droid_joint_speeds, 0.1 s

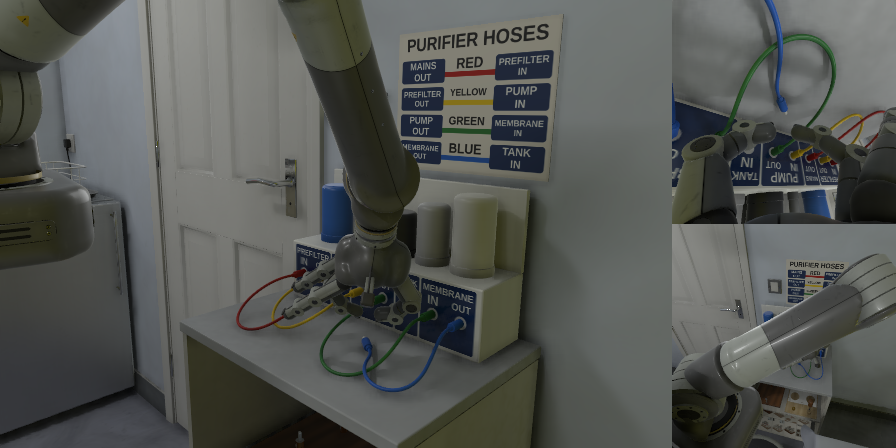R joints 63 56 44 115 -29 23 -153, 559 -102 67, 26 39 -88, -70 70 10, 18, tips 0 -22 158, 30 125 157, 0 19 160, -30 125 157. Torso joints 830. Camera 40 -728 394, 57 79 -21, 81 -59 0

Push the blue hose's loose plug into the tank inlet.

[-0.04, 0.15, -0.11, -0.03, -0.03, -0.15, 0.04, 0.89, 0.000, 0.000, 0.000, 0.000, 0.000, 0.000, 0.000, 0.000, 0.000, 0.000, 0.000, 0.000, 0.000]
